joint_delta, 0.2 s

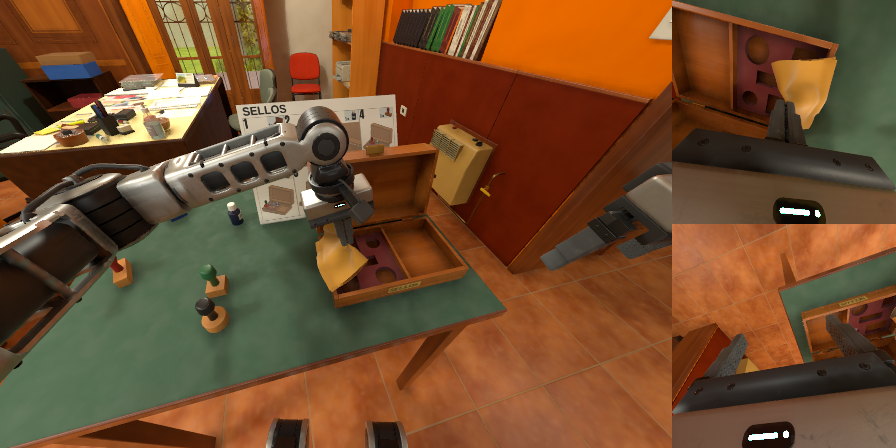R joints 101 90 -76 133 -79 98 -146, 314 -330 201, 20 4 -98, -18 98 0, 110. L joints 77 18 -73 98 79 -93 92, 427 -12 105, 5 -18 -98, -26 95 -19, 2. Torso joints 329. Base. Camera 123 2 427, 73 1 -68, 2 -100 0

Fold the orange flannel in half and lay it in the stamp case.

R498501498501498497499500 L506461482453494521496498 T501 B500500500
